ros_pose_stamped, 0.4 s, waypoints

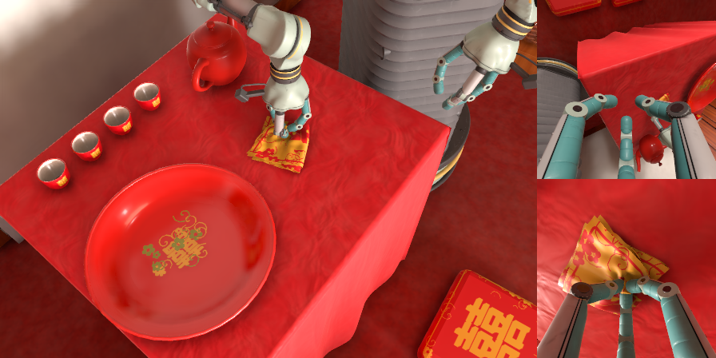R 424 -395 13, 10 -5 -99, -90 42 -11, 2, tips 0 -11 143, 8 3 141, -7 3 141. L 499 -89 144, 7 -42 -90, 88 -40 25, 30, tips 0 23 147, 20 -12 146, -20 -12 147. Camera 1092 -439 831, -55 -1 -83, 10 99 -7
right_pose: {position: {x: 0.4244, y: -0.3950, z: 0.0132}, orientation: {x: -0.538, y: 0.841, z: -0.047, w: 0.030}}
right_gripper: {position: 0.0021}
right_thumb: {thumb_x: 0.0000, thumb_y: -0.0108, thumb_z: 0.1431}
right_index: {index_x: 0.0080, index_y: 0.0030, index_z: 0.1406}
right_middle: {middle_x: -0.0071, middle_y: 0.0034, middle_z: 0.1406}
left_pose: {position: {x: 0.4990, y: -0.0893, z: 0.1436}, orientation: {x: 0.831, y: 0.510, z: -0.084, w: 0.204}}
left_gripper: {position: 0.0300}
left_thumb: {thumb_x: 0.0000, thumb_y: 0.0227, thumb_z: 0.1465}
left_index: {index_x: 0.0200, index_y: -0.0119, index_z: 0.1464}
left_middle: {middle_x: -0.0199, middle_y: -0.0116, middle_z: 0.1466}

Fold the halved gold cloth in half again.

right_pose: {position: {x: 0.4275, y: -0.3964, z: 0.0112}, orientation: {x: -0.537, y: 0.841, z: -0.050, w: 0.034}}
right_gripper: {position: 0.0180}
right_thumb: {thumb_x: 0.0000, thumb_y: 0.0095, thumb_z: 0.1295}
right_index: {index_x: -0.0171, index_y: -0.0097, index_z: 0.1214}
right_middle: {middle_x: 0.0178, middle_y: -0.0098, middle_z: 0.1211}
left_pose: {position: {x: 0.5001, y: -0.0895, z: 0.1428}, orientation: {x: 0.833, y: 0.507, z: -0.085, w: 0.204}}
left_gripper: {position: 0.0303}
left_thumb: {thumb_x: 0.0000, thumb_y: 0.0238, thumb_z: 0.1469}
left_index: {index_x: 0.0207, index_y: -0.0124, index_z: 0.1464}
left_middle: {middle_x: -0.0198, middle_y: -0.0116, middle_z: 0.1466}
